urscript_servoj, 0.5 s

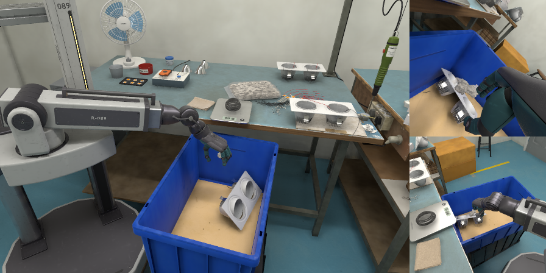R joints -71 80 24 -16 -45 26, 265 569 682, 1 0 -100, 61 80 0, 47, tips 15 15 122, 20 75 123, 4 80 124, -13 77 119, -28 79 107. Torso joints 470. Camera 1016 22 1387, -71 46 -54, 54 84 1
servoj([-1.2430, 1.3973, 0.024, -0.2766, -0.7922, 0.4550])
rq_move(126)
set_thumb([0.015, 0.015, 0.122])
set_index([0.020, 0.075, 0.123])
set_middle([0.004, 0.080, 0.124])
set_ring([-0.013, 0.077, 0.119])
set_little([-0.028, 0.079, 0.107])
set_torso([0.470])

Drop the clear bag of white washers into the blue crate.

servoj([-1.2431, 1.3975, 0.024, -0.2769, -0.7930, 0.4556])
rq_move(139)
set_thumb([0.015, 0.019, 0.122])
set_index([0.021, 0.082, 0.123])
set_middle([0.004, 0.070, 0.122])
set_ring([-0.013, 0.076, 0.119])
